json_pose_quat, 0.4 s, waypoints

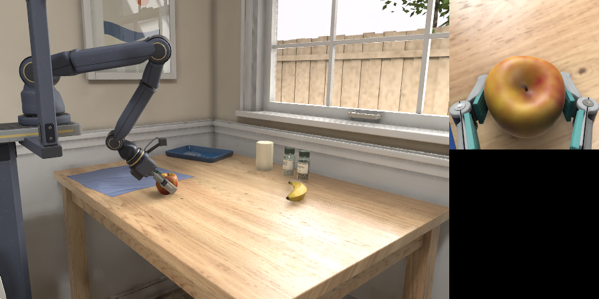R 436 -113 21, 67 -22 -71, -32 -95 0, 68. Camera -161 -1115 381, 62 76 -20, 77 -63 0
{"arm": {"position": [0.436, -0.113, 0.021], "rotation": [0.061, 0.912, -0.151, 0.376], "gripper": 0.068}}

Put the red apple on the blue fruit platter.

{"arm": {"position": [0.438, -0.113, 0.025], "rotation": [0.060, 0.912, -0.149, 0.377], "gripper": 0.058}}
